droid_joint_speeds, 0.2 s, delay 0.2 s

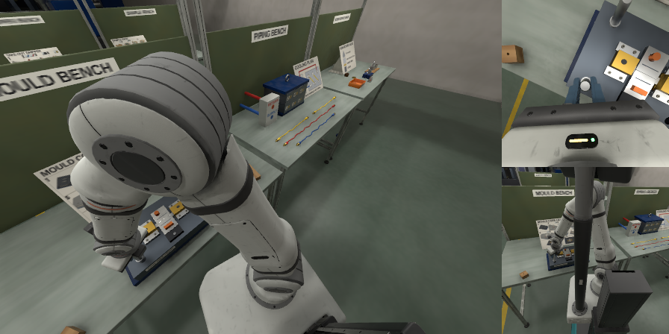R joints -56 15 133 -18 10 26, 321 368 131, 26 29 -92, 74 -67 0, 19. Torso joints 533. Base. Head -29 47. Camera -7 112 714, 60 -33 -73, -48 -88 0

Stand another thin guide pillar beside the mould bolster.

[0.00, 0.08, 0.01, -0.26, -0.08, 0.26, 1.00, 0.000, 0.000, 0.000, 0.00, 0.00, 0.00]
